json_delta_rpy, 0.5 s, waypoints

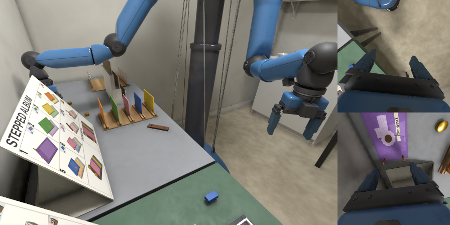R 421 -613 74, 17 14 -98, -65 76 0, 85. L 431 292 151, 0 0 -100, 0 100 0, 94. Base. Camera 925 14 458, -85 -18 -50, -22 98 2

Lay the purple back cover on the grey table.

{"right": {"position": {"x": -3.0, "y": -1.1, "z": -48.0}}, "left": {"position": {"x": 0.0, "y": 0.1, "z": 0.0}}, "base": {"forward": -0.1, "left": -0.1, "turn_left": 0.0}}
